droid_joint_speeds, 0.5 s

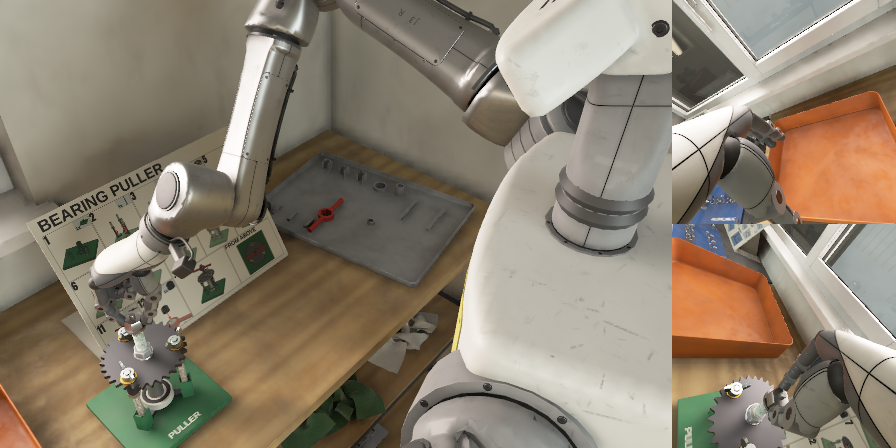R joints 111 38 -128 119 28 -37 116, 594 12 214, 3 1 -100, 87 48 3, 9, tips 16 33 134, 17 67 135, 7 47 69, -11 46 60. L joints 34 62 -12 127 53 -99 51, 596 374 342, -1 0 -100, -99 -11 0, 104, tips 9 10 133, 25 -112 135, 6 -113 135, -11 -113 131. Torso joints 784. Base. Camera 88 408 854, 33 -70 -63, -91 -42 0

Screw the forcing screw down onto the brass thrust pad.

[0.13, -0.51, 0.28, -0.16, 1.44, -1.05, 1.06, 1.00, 0.000, 0.000, 0.000, 0.000, 0.000, 0.000, 0.000, 0.000, 0.000, 0.000, 0.000, 0.000, 0.00, -0.01, -0.01, 0.00, -0.01, 0.00, 0.00, 0.00, 0.000, 0.000, 0.000, 0.000, 0.000, 0.000, 0.000, 0.000, 0.000, 0.000, 0.000, 0.000, 0.003, 0.000, 0.000, 0.000]
